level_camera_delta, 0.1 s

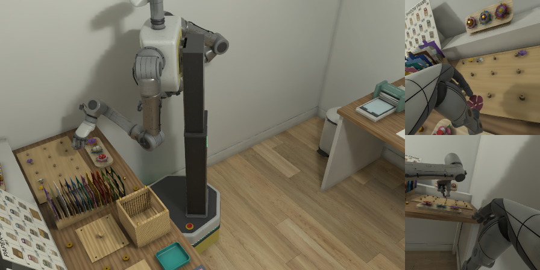R -312 1291 1864, -34 78 -52, -88 -47 -12, 104, tips 9 -10 133, 25 112 135, 6 113 135, -11 113 131. L -635 1279 1541, -21 98 2, 37 6 93, 16, tips 16 -28 122, 17 -73 124, 7 -47 75, -11 -45 66. Base. Camera 1349, 0 62 79, 100 0 0

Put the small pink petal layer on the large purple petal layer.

R500500500t500500500i500500500m500500500r500500500 L516499555499515498485t500497499i500503499m500500500r500500500 B500500500
